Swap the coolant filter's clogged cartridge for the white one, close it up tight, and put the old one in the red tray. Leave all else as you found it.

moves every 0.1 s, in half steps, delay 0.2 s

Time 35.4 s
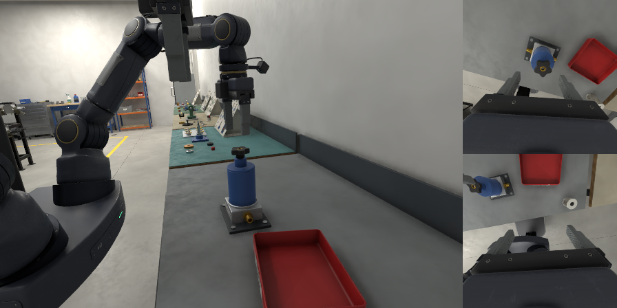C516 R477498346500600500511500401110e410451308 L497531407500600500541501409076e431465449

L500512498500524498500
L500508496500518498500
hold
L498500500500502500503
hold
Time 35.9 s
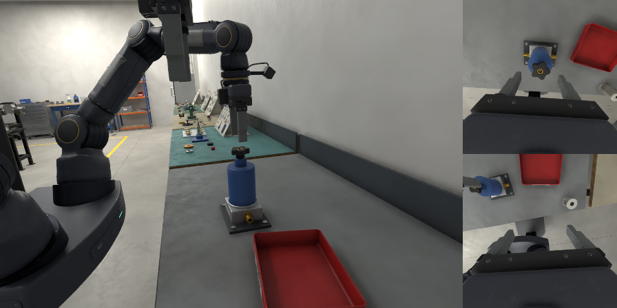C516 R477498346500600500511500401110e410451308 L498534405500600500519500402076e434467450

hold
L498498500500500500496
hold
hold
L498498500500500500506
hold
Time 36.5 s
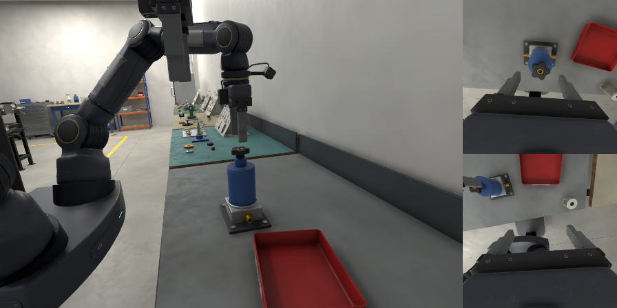C516 R477498346500600500511500401110e410451308 L498534405500600500519500402075e434467450

L498504500
L498512498500500500495
L498524498500498500500
L498532498500498500497
L498536500500498500500
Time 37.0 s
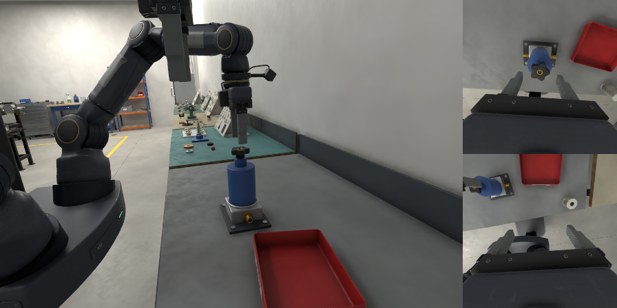C516 R477498346500600500511500401110e410451308 L498536405500600500519500402070e434467450

L500536502
L498530502500498500500
L498522502
L498510500500498498500
L498504500500500498503
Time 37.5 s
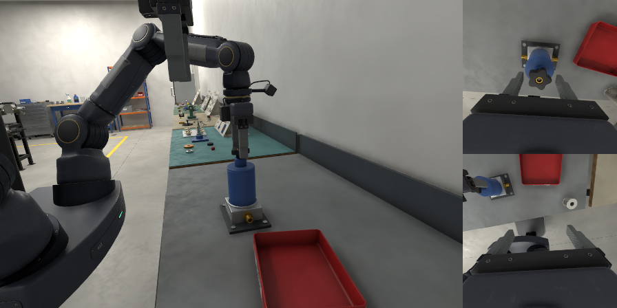C516 R477498346500600500511500401110e410451308 L498545405499600500521500402067e437469450

L498498500500500500500
hold
hold
L498498500500500500460
L498498500500500500460
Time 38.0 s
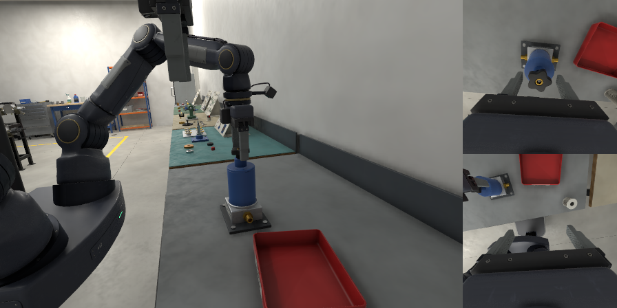C516 R477498346500600500511500401110e410451308 L498546405500600500522500402070e437469450

L496500500500500500460
L496500502500500500460
L498498502500500498460
L498498498500500498490
L498498498500500500490
L498498498500500500490
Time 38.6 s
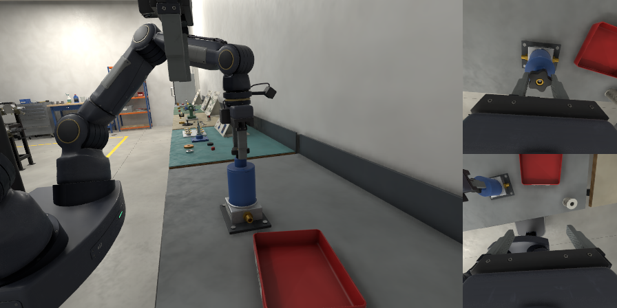C516 R477498346500600500511500401110e410451308 L498546405500600500522500402044e437469450

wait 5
L498498500500492500500
L498498500500484500500
L498500500500472500500
L498500500500464500500
L498500502500454498500
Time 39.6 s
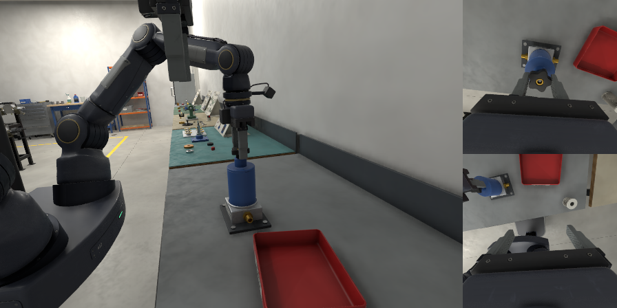C516 R477498346500600500511500401110e410451308 L498546405500600500529500404044e436469450

L498500502500444498500
L498500502500432500500
L498500500500420500500
L498500500500408498500
L498500500500396498500
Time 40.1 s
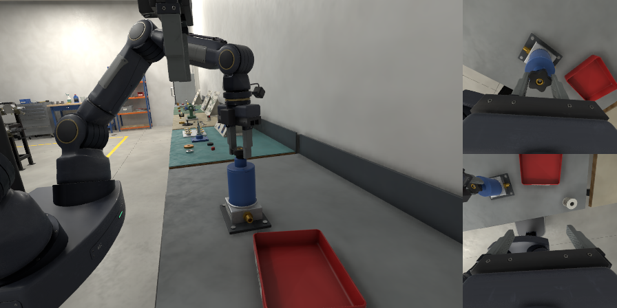C516 R477498345500600500511500401110e410451308 L498546405500600500571500430044e435467447

L498500500500392500500
L498500500500394500500
L498500500500396500500
L498500500502394500500
L496500500502392500500
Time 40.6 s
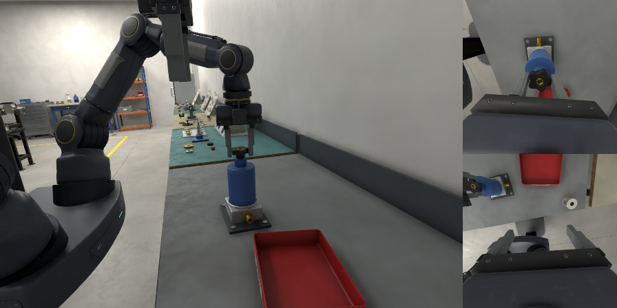C516 R477498346500600500511500401110e410451308 L498546405500600500599500515044e433464442

L496500500502394500500
L496500500502394500500
L496500502502392500500
L496500502502394500500
L496498502502394500500
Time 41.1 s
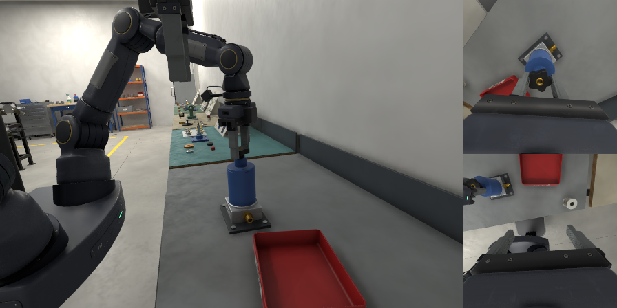C516 R477498346500600500511500401110e410451308 L498546405500600500535500594044e430462435

L496498500500394500500
L496498500500394502500
L496500500500394502500
L498500500500394502500
L498500500500394502500
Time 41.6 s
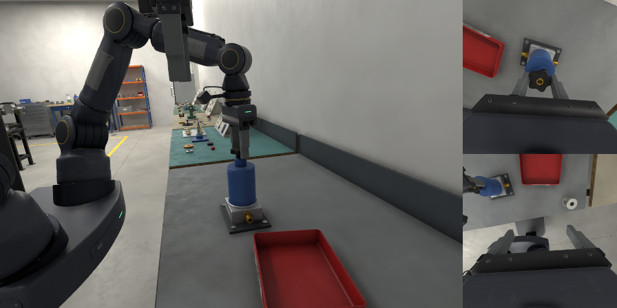C516 R477498345500600500511500401110e410451308 L498546405500600500452500587044e428460430

L498500500500394502500
L498500500500394502500
L498500500500394500500
L498500500500404500500
L498500500500418502500
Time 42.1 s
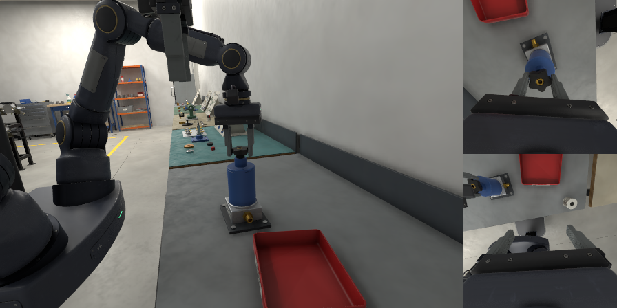C516 R477498346500600500511500401110e410451308 L498546405500600500401500511044e426460422

L498500500500434500500
L498500500500448500500
L498500500500470500500
hold
hold
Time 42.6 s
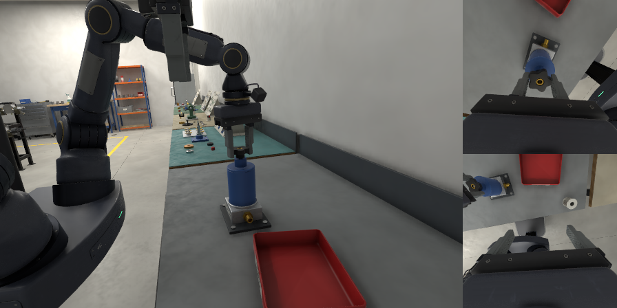C516 R477498345500600500511500401110e410451308 L498546405500600500413500451044e425460416

L498500500500500500520
hold
hold
hold
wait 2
L498498502500502500500
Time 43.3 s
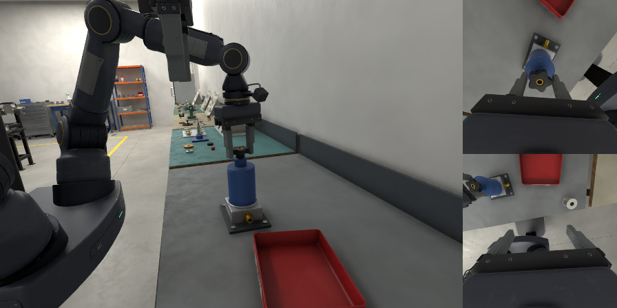C516 R477498345500600500511500401110e410451308 L498546405500600500414500449064e425460415

L498498502500516500500
L498498502500532500500
L498498502500552500500
L498498500500570500500
L498500500500588500500
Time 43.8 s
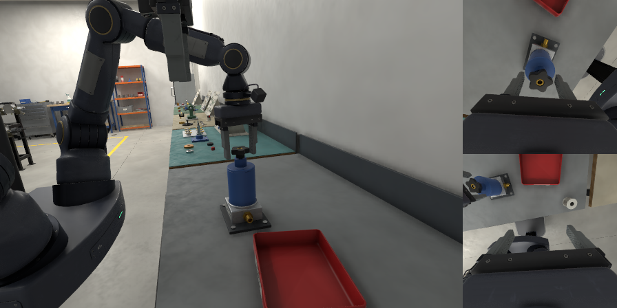C516 R477498345500600500511500401110e410451308 L498546405500600500409500459064e425460416

L498500500500604500500
L498498502500608500500
L498498500500610500500
L498498500500612500500
L496500500500610500500
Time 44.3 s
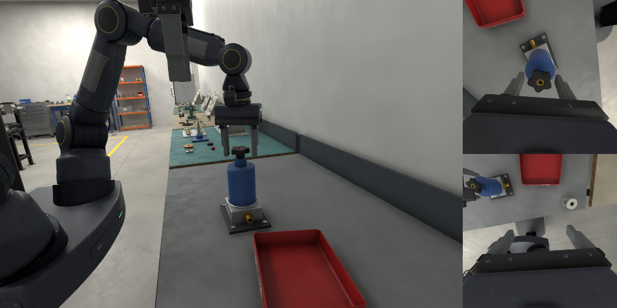C516 R477498345500600500511500401110e410451308 L498546405500600500407500538064e427460423

L496500502500610502500
L498498502500612502500
L498498500500612500500
L498500500498610500500
L496500500500610500500
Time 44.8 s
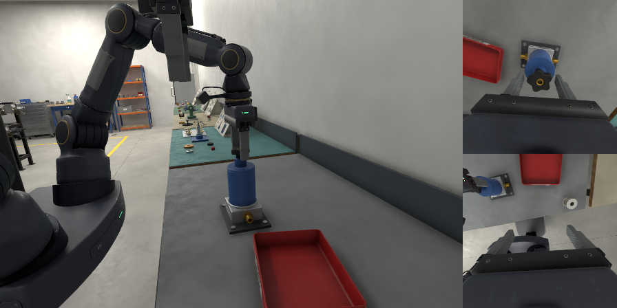C516 R477498345500600500511500401110e410451308 L498546405500600501483499599064e429461431

L498498502500612500500
L496496500500610500500
L498498502500612500500
L498498500500610500500
L498500500500612500500
